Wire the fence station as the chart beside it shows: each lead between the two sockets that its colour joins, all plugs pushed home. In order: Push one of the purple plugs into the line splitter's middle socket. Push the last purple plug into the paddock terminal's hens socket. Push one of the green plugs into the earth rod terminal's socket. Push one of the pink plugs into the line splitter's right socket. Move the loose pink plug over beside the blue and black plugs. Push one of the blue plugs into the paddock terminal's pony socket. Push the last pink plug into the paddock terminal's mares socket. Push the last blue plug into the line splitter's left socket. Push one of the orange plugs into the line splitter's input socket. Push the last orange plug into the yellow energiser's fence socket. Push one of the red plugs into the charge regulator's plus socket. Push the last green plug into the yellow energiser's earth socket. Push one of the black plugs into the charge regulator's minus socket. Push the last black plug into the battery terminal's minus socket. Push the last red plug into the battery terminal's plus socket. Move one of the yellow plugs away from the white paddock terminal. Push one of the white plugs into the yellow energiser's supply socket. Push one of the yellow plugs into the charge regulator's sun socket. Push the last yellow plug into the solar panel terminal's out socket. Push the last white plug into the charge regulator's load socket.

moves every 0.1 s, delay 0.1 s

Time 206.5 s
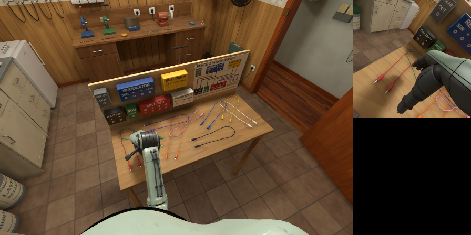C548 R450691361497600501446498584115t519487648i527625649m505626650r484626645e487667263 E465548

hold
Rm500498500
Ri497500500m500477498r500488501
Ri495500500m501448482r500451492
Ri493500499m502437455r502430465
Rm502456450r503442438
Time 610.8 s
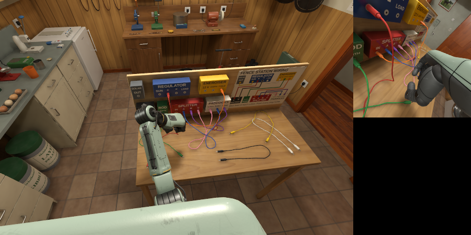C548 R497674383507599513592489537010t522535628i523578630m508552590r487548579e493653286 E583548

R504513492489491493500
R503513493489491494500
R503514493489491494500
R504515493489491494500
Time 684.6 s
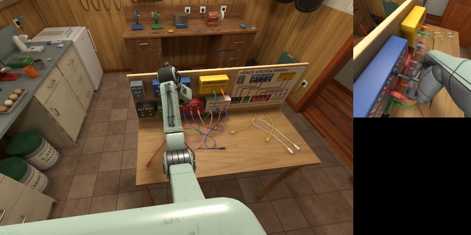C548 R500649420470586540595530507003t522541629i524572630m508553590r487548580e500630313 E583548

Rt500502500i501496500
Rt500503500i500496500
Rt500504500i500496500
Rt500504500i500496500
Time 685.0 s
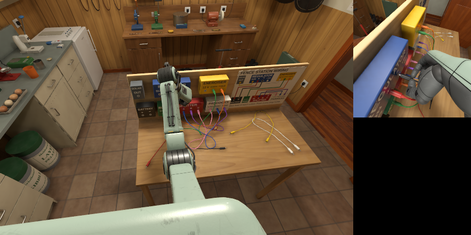C548 R500649420470586540595530507000t522543629i525567630m508553590r487548580e500630313 E583548

Rt500501499i500499499
Rt501504497i501496497m500500497r500501497
Rt501509495i502491495m500499496r500500496
Rt501510495
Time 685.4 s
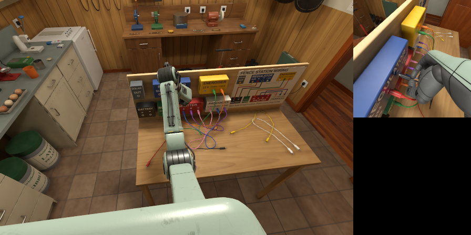C548 R500649420470586540595530507000t522544629i525566630m508553589r487549579e500630313 E583548

Rm500500496r500500497
Rm500500496r500500497
Rm500500496r500500497
Rm500500496r500501497
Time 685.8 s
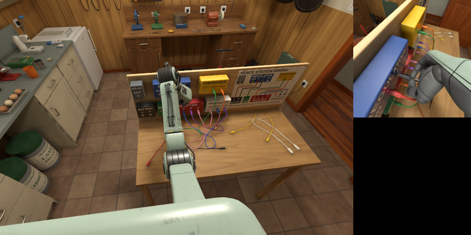C548 R500649420470586540595530507000t522544629i525566631m508553583r487549574e500630313 E583548

Rm500500496r500501497
hold
Rm500501497r500501497
hold
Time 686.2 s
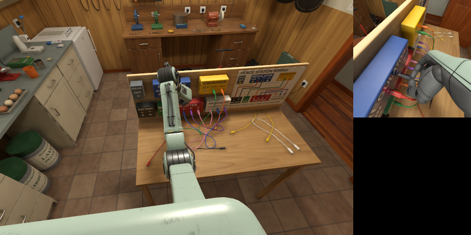C548 R500649420470586540595530507000t522544629i525566631m508552579r487550571e500630313 E583548

hold
R500499501t501511495i501490495m500501499r500501499
R499499502
R498499503501500500500
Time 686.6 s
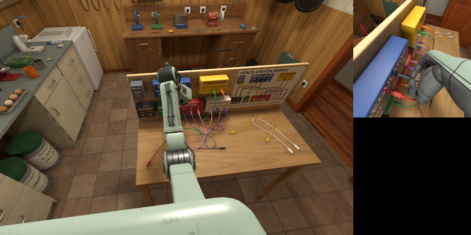C548 R500649421470586540595530507000t522545629i525566631m508554576r487551568e500630314 E583548

R498499504i502489494
R498500505
R498500506
R498499506
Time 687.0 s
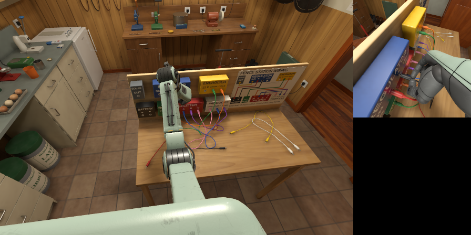C548 R500649422470586541595530507000t521545629i525566631m508554576r487551568e500629314 E583548

R498499507
R497499508
R497500508
hold
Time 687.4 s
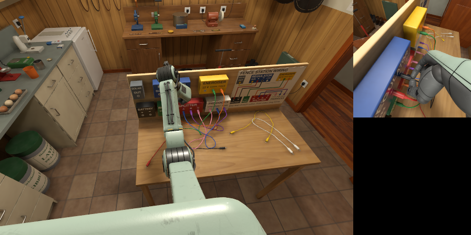C548 R500649423470586541595530507000t521545629i525566631m508554576r487551568e500628315 E583548

hold
hold
R497499506
hold
R497499507
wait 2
R497499505
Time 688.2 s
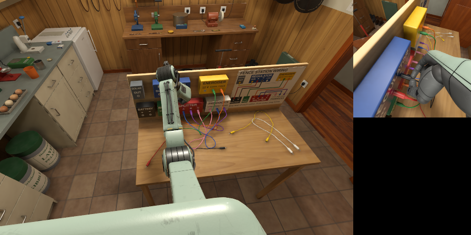C548 R500649423470586541595530506000t521545629i525566631m508554576r487551568e500628316 E583548

R498499504
R499500502
R500500500
R500500499
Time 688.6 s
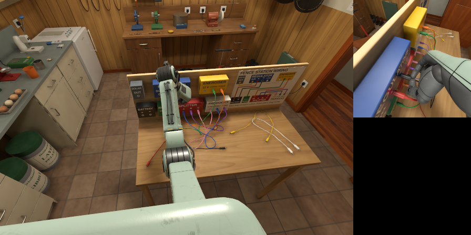C548 R500649423470586541595530507000t521545629i525566631m508554576r487551568e500628315 E583548

R500500498
hold
hold
hold
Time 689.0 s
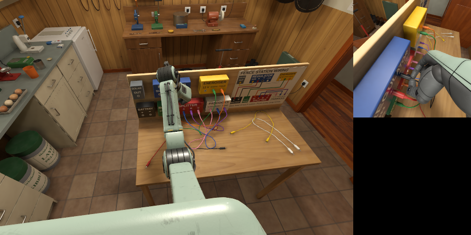C548 R500649422470586541595530507000t522545629i525565631m508554576r487551568e500629314 E583548

R500499499t502509495i502491495m500499501
R500499500t501502497i501499497m500498505r500498505
Rt500494500i499508499m499499510r500499506
Rt500491501i498511500m499501509r500497509
Rt500491502i498510501m500501508r500499507
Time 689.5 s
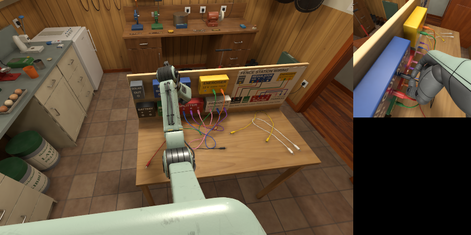C548 R500649422470586541595530507000t522542628i525570630m508552584r487550573e500629314 E583548

Rt500496500i499505501m500499504r500499505
Ri500501500m500500502
Rm500500501
Ri500499500
hold
Rt500499500i500501500
R500497498i500501500
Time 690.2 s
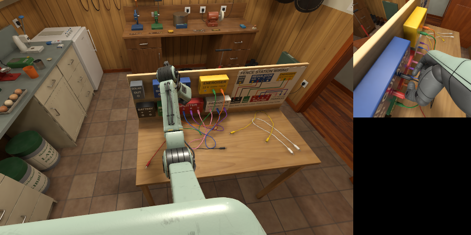C548 R500649422470586541595530507010t522536629i523577631m508553590r487548579e500629314 E583548

R502493496
R505488492
R508486486499499499500
R513493478499496497500
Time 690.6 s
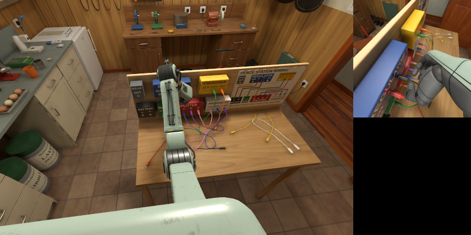C548 R501645420470586541595530507011t522535629i523577631m508553590r487548579e501629314 E583548

R517501472498492495500
R517505472497489493500
R515506474496488492500
R513508477496487491500
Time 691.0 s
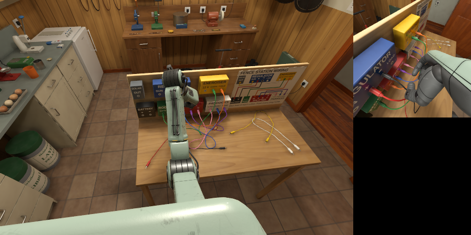C548 R508646407472590534596522519011t522535629i523577631m508553590r487548579e503637308 E583548

R513508480496487491500
R513508481496487492500
R513507482496487492500
R513508483496487491500
